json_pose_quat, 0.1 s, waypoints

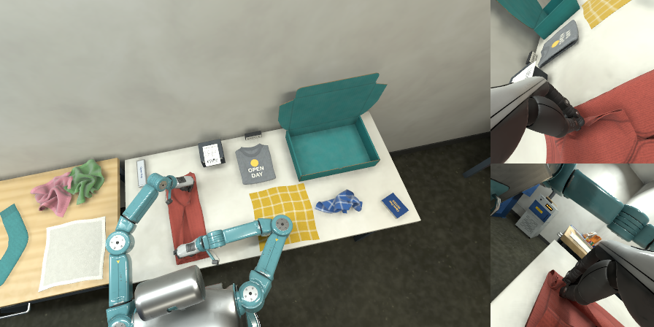R 389 39 24, 1 46 -89, 2 89 46, 0, tips 15 36 125, 21 51 126, 5 50 126. L 696 -36 29, -2 5 -100, -36 93 6, 0, tips 12 -44 124, 21 -44 123, 1 -52 127. Base. Camera 153 -278 1344, 43 -4 -90, -21 -98 -5
{"right": {"position": [0.389, 0.039, 0.024], "rotation": [0.001, 0.010, 0.971, 0.238], "gripper": 0.000, "thumb": [0.015, 0.036, 0.125], "index": [0.021, 0.051, 0.126], "middle": [0.005, 0.050, 0.126]}, "left": {"position": [0.696, -0.036, 0.029], "rotation": [0.006, 0.184, -0.982, -0.027], "gripper": 0.000, "thumb": [0.012, -0.044, 0.124], "index": [0.021, -0.044, 0.123], "middle": [0.001, -0.052, 0.127]}, "base": [0.000, 0.000, 0.000]}

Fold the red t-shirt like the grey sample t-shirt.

{"right": {"position": [0.388, 0.036, 0.026], "rotation": [0.001, 0.012, 0.973, 0.232], "thumb": [0.016, 0.040, 0.122], "index": [0.021, 0.054, 0.126], "middle": [0.004, 0.054, 0.124]}, "left": {"position": [0.695, -0.039, 0.030], "rotation": [0.003, 0.193, -0.981, -0.024], "thumb": [0.017, -0.051, 0.120], "index": [0.021, -0.047, 0.124], "middle": [0.004, -0.052, 0.124]}}
